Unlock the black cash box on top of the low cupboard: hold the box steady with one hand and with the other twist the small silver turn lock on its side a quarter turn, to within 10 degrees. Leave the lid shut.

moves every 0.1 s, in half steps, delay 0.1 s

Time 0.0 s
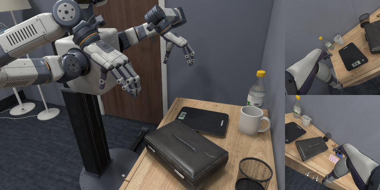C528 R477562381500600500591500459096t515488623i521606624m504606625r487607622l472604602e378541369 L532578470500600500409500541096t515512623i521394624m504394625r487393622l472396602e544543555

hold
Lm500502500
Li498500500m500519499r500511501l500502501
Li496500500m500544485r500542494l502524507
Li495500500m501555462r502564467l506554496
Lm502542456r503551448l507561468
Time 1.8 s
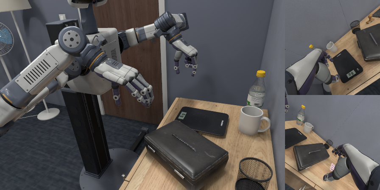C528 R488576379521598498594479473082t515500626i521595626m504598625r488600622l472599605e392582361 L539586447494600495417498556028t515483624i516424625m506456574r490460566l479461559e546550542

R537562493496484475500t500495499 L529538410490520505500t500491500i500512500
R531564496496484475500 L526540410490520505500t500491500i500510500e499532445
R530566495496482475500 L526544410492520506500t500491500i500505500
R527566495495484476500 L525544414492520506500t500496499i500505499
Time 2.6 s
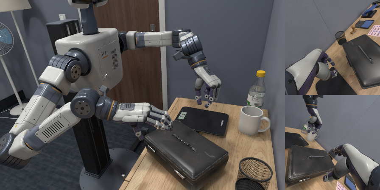C528 R500601377551586500586449496088t515495625i521598626m504598625r488600622l472599605e379604375 L549604413485598489435498576000t516463622i517447623m506456573r490460565l479461559e544565520

R504546501498490485500e445370477 L508542456494512503500t499506502i499491503m500500501r500500501l500500501
R503544503498490485500e472390480 L506546462494512503500
R500540503498490485500e491414483 L502546469496510502500
R496534504498490487500e500436489 L498542479496508502500
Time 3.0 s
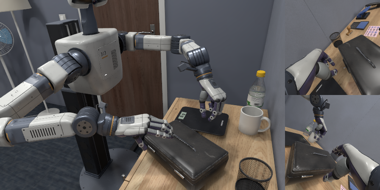C528 R501610377560580503580440503088t515495625i521598626m504598625r488600622l472599605e371581370 L550613405481597487441499581006t515468624i516439626m506456574r490460566l479461560e542571514

R496528504500494492500e504458490 L495532487496506502500
R497516503501496496500e507476495 L498520496
R499506501
L500500500500500500500
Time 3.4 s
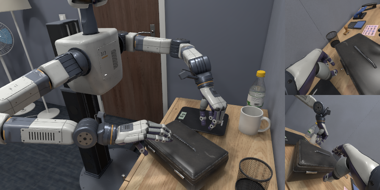C528 R500613378563577505577436505088t515495625i521598626m504598625r488600622l472599605e371575369 L549617403480597486444500583006t515469624i516439626m506456574r490460566l479461560e542574513

hold
R500502500t500506500i500494500m500493500r500493500l501496502 L499502499
R506510500t500511500i500489500m500488500r500488500l501492503 L496510499
R511522500t500511500m500488500r500488500l501491504 L491522495
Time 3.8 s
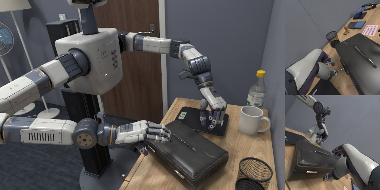C528 R500614378563577505577437505076t515501625i521592626m504592625r488593622l472595607e372575369 L549618403480597486444500583006t515469624i516439626m506456574r490460566l479461560e541575513

R518532498t500510500i500490500m500488500r500488500l500491502 L488534492
R523538499t500509500i500491500m500495500r500495500l500492501 L487542491
R525540499t500503500i500497500m500495500r500495500e524542495 L488544492
R524538500t500502500i500497500l500496500e525538496 L488542492
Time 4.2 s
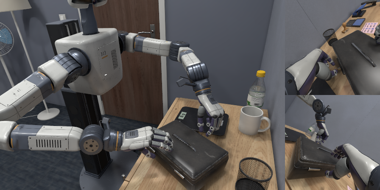C528 R505621378563577505577437505055t515512625i521581626m504582625r488583622l473584609e376583368 L546626401480597486444500583006t515469624i516439626m506456574r490460566l479461560e540579511

R520528502t500499500i500499500m500499500e518530498 L491532495
R513518504t500511499i500492499m500498499r500499500e511520500 L494520497
R504516501t500506499i500496499m500498500r500495500l500496500e506510500 L500510500
R501514499500500503500e503504500
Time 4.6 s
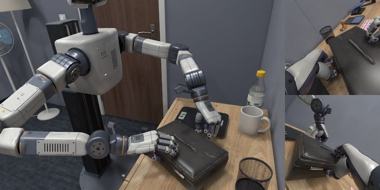C528 R508624378564576505576435506052t515514624i521580625m504582625r488580622l473581609e379588368 L545630400480597486444500583006t515469624i516439626m506456574r490460566l479461560e539582511

Rt501503500e501500499
Rr500499500
R500512500
hold
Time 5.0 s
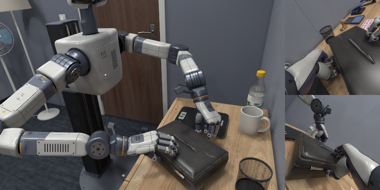C528 R508624378565576505576435506053t515514624i521580625m504582625r488578622l473579609e379588368 L545630401480597486444500583006t515469624i516439626m506456574r490460566l479461560e539582511

L501502499
hold
hold
hold
L503504497
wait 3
Lt500495500i500505500
hold
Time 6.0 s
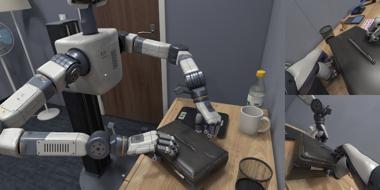C528 R508624378565576505576435506053t515514624i521580625m504582625r488578622l473579609e379588368 L545631400480597486444500583005t515468624i516439626m506456574r490460566l479461560e539582510

Lt500495500
Lt500495499i501506498
L503502500499500499500t501487496i502515495m500500497r500500497l500500498
L502502504488502492500t500499500i500501500m500501500r500500499l501500500
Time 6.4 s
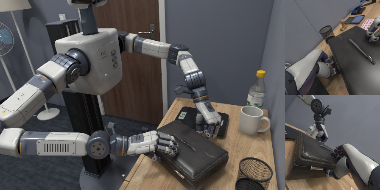C528 R508624378565576505576435506053t515514624i521580625m504582625r488578622l473579609e379588368 L545631400481597486444501583000t515461624i516446625m506456573r490460566l479461559e539582511

L498502509477502484500i500501500m500500501
L496504510471504481500t500495498i501506497m500501500l500500499e513520550
L496506510471504481500t501491497i502511496m500500497r500500497l500500497e508530548
L496506510472506480500t500501501i500501500m500500501r500500501l500500501
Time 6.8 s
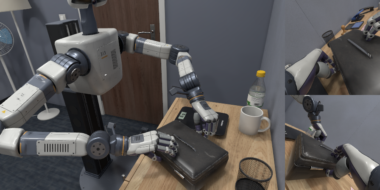C528 R508624378565576505576435506053t515514625i521580625m504583625r488578622l473579609e378588368 L545631401492595469447523582000t515459623i516444625m506457573r490460565l479461558e541586519

L496506510472506480500t499504501l500500502
L496506510469508480500t499505502m500500502r500500502l500500502
L498508509469508480500t500502501
L498508509472508480500i501505498
